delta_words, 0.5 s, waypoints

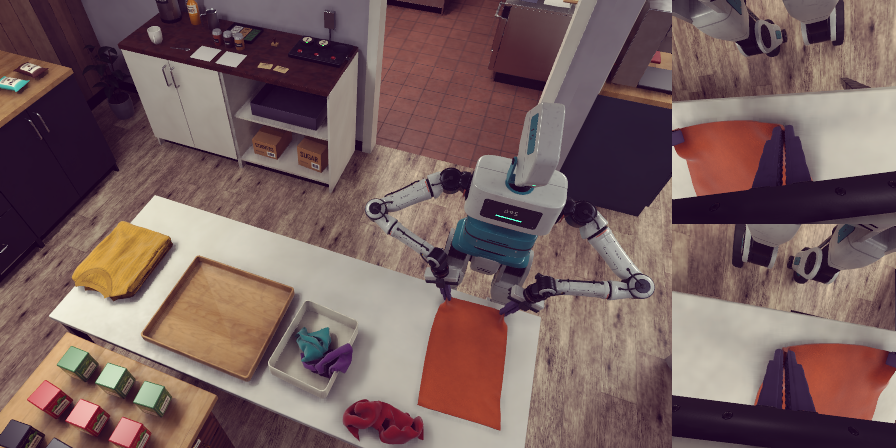R 457 1693 1006, 31 95 -11, 89 -33 -31, 5. L 676 1692 933, -31 94 11, 89 33 -31, 5. Base. Camera 1721, 0 77 64, 100 1 0

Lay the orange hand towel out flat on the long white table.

R left 8 up 22 near 15 tipnear 4 cw 3 tipright 19 close 5 L left 4 up 24 near 17 tipaway 8 ccw 3 tipleft 17 close 1 B500500500
